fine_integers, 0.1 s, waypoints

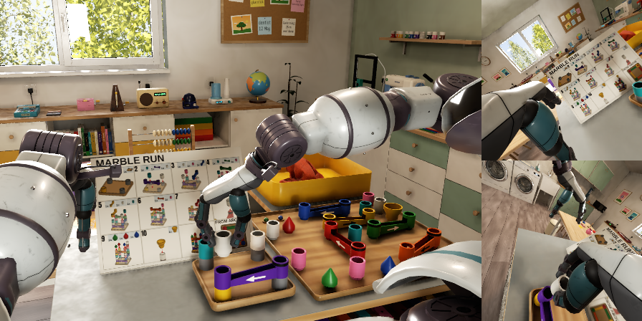R 673 186 164, 1 0 -100, 70 71 0, 28, tips 21 33 153, 34 81 154, 8 82 154. L 807 445 205, 20 -6 -98, -94 26 -21, 119, tips 22 14 152, 30 -130 154, 6 -130 154. Camera -97 578 604, 83 -47 -29, -49 -87 1
67300,18553,16413,11959,28998,23,2754,2128,3344,15273,3379,8050,15441,829,8225,15383,80745,44488,20501,-18236,23903,-2522,11900,2154,1359,15192,2991,-12961,15360,581,-13014,15447

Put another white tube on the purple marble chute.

66770,18894,13213,11952,28998,44,1205,2254,5156,14775,3211,7072,15147,832,7349,15102,80727,44507,20519,-18419,23834,-2411,11900,2154,1359,15192,2991,-12961,15360,582,-13014,15447
